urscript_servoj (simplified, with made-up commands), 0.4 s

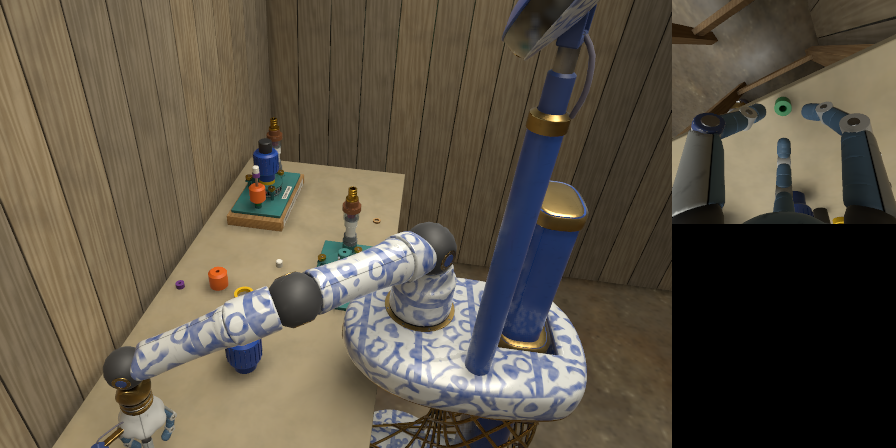R joints -49 80 -42 49 47 65 72, 583 340 59, 0 0 -100, 55 -84 0, 48, tips 0 -32 146, 27 16 146, -28 16 146. Torso joints 594. Base. Camera 149 865 1042, 11 -81 -57, -99 -15 3
servoj([-0.8566, 1.3893, -0.7365, 0.8594, 0.8202, 1.1257, 1.2520])
rq_move(169)
set_thumb([0.000, -0.032, 0.146])
set_index([0.027, 0.016, 0.146])
set_middle([-0.028, 0.016, 0.146])
set_torso([0.594])
set_base([0.000, 0.000, 0.0000])

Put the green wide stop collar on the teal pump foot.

servoj([-0.8517, 1.4106, -0.7284, 0.8493, 0.8243, 1.1073, 1.2534])
rq_move(170)
set_base([0.000, 0.000, -0.0001])
